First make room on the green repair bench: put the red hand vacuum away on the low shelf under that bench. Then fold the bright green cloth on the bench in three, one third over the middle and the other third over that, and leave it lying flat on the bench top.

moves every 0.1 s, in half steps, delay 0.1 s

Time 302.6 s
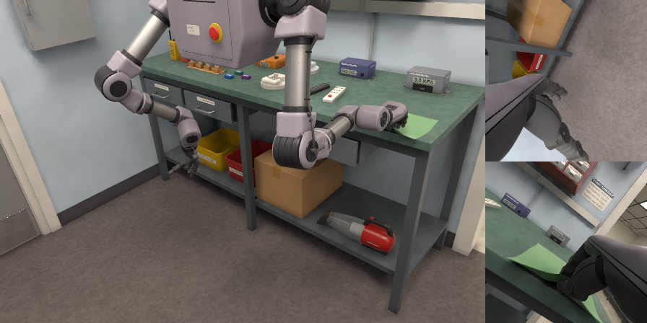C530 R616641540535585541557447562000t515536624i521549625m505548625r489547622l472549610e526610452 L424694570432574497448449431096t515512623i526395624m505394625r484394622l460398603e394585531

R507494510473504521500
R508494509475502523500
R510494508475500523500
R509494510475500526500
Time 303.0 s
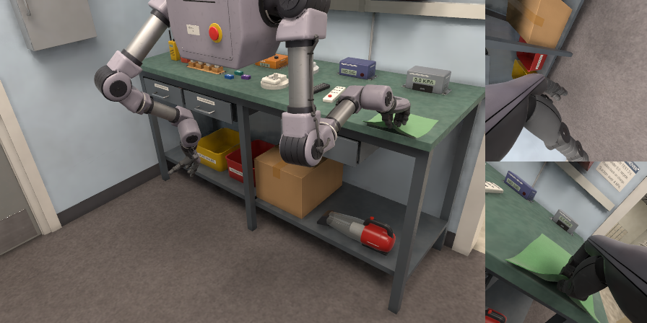C530 R617641541522595523566469568000t515537624i521548625m505548625r489547622l472549610e531613461 L424694570432574497448449431096t515512623i526395624m505394625r484394622l460398603e394585531

R509494510475500526500
R509496510473500524500
R511498509475500523500
R511498512475500523500
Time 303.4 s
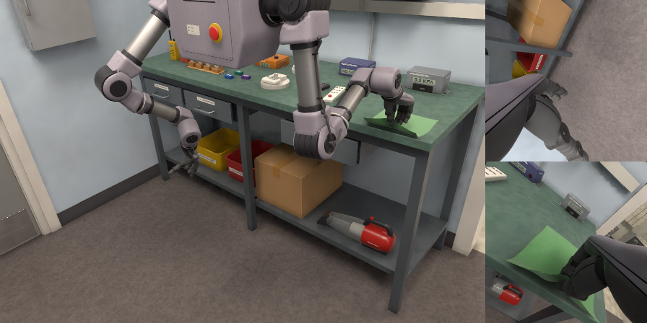C530 R619640542505600505570493571000t515537624i521548625m505549625r489547622l472549610e541615471 L425694570432574497448449431096t515512623i526395624m505394625r484394622l460398603e394585531

R512498513476500524500
R512500513475500526500
R513502515475498526500
R513500515475498523500
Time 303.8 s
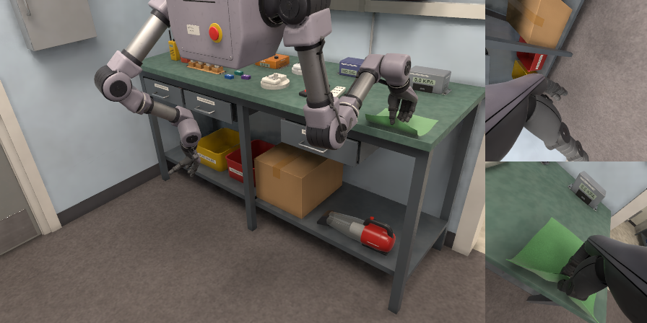C530 R620640544487598488569518570000t515537624i521549625m505549625r489547622l472549610e551615485 L424694570432574497448449431096t515512623i526395624m505394625r484394622l460398603e394585531

R515502514475500523500
R516502515475500523500
R517502519475500523500
R520502522475500523500
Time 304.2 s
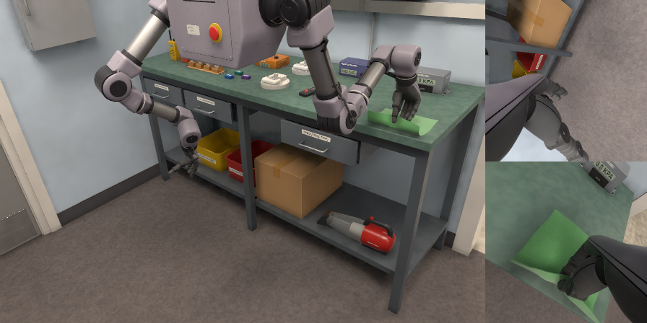C530 R623640546471591471563541566000t515537624i521549625m505549625r489547622l472549610e561611498 L425694570432574497448449431096t515512623i526395624m505394625r484394622l460398603e394585531

R527504527476500521500
R532504533480500520500
R532504536487500512500
R531506534494500505500
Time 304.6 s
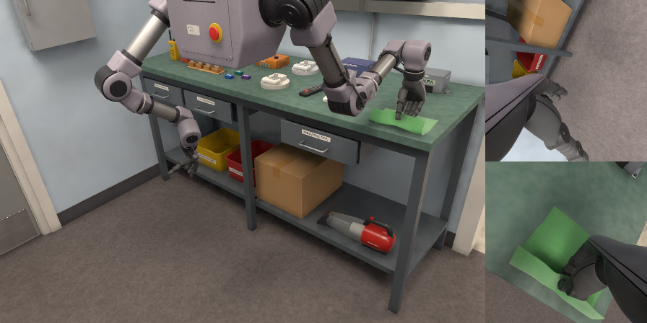C530 R627640551457579456555561557000t515537624i521549625m505549625r489547622l472549610e572602513 L425694570432574497448449431096t515512623i526395624m505394625r484394622l460398603e394585531

R527510530
R523510522
R515506514
hold
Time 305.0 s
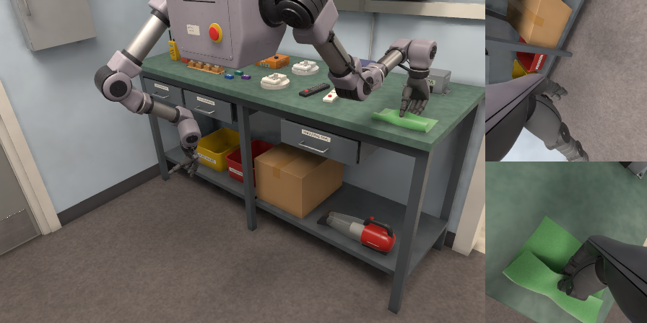C530 R633642558455576454553565555000t515537624i521549625m505549625r489547622l472549610e577595521 L425694570432574497448449431096t515512623i526395624m505394625r484394622l460398603e394585531

hold
hold
hold
hold
